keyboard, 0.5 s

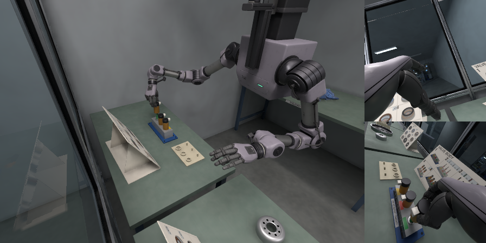R -186 594 1148, 16 99 -4, -24 0 -97, 33, tips 15 20 124, 22 68 126, 5 68 125, -12 43 55, -28 40 51. L 143 506 510, -82 58 -7, 50 75 43, 96, tips 15 12 123, 26 -105 124, 5 -106 125, -16 -106 122, -40 -102 103. Base. Camera 786, 0 54 84, 100 0 0

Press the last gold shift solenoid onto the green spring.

R> f28 w1 k1 e3 l1 x15
